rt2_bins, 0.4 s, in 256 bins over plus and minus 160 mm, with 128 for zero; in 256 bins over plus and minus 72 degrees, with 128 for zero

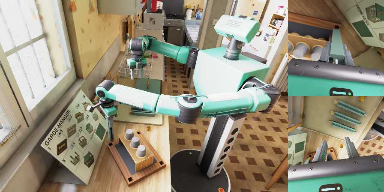R 486 -302 299, 0 -1 -100, -100 0 0, 44. L 739 -68 193, -2 -1 -100, 13 -99 0, 26. Base. Camera 896 623 837, -37 -74 -56, -90 43 4

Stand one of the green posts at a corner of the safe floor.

0 128 128 128 128 128 128 152 129 129 126 128 128 126 255 128 128 128
